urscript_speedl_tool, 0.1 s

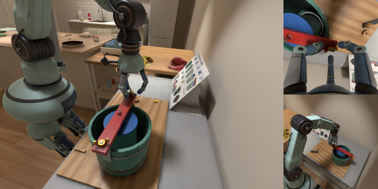R -31 273 432, 0 100 0, 49 0 87, 45, tips 0 -31 147, 26 15 146, -27 15 147. Base. Camera 1295, 2 56 83, 100 -4 0

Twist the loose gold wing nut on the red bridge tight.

speedl(in_tool([-0.004, 0.002, -0.001, -0.01, 0.00, -2.06]), a=5)
rq_move(173)
set_thumb([0.000, 0.000, 0.000])
set_index([0.000, 0.000, 0.000])
set_middle([0.000, 0.000, 0.000])
set_base([0.000, 0.000, 0.00])
